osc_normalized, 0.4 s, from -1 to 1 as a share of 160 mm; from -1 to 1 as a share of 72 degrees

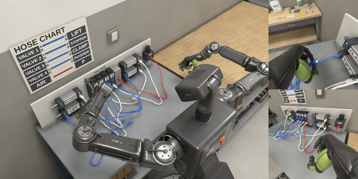R 363 -339 182, -17 65 -74, 97 26 0, 15, tips 17 26 107, 17 68 108, 6 44 74, -10 41 66, -22 39 60. L 543 284 151, 46 -1 -89, 15 -98 9, 3, tips 19 -34 106, 20 -57 107, 7 -46 62, -10 -43 55, -22 -42 51. Base. Camera -284 616 1147, 55 -46 -70, -67 -74 -4

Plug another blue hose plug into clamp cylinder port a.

[0.003, -0.001, -0.002, 0.000, 0.000, 0.000, 0.69, 0.000, 0.000, 0.000, 0.000, 0.000, 0.000, 0.000, 0.000, 0.000, 0.000, 0.000, 0.000, 0.000, 0.000, 0.000, 0.299, 0.424, 0.006, -0.051, -0.010, 0.181, 1.00, 0.000, 0.000, 0.000, 0.000, 0.000, 0.000, 0.000, 0.000, 0.000, 0.000, 0.000, 0.000, 0.000, 0.000, 0.000, 0.000, 0.000, 0.000]
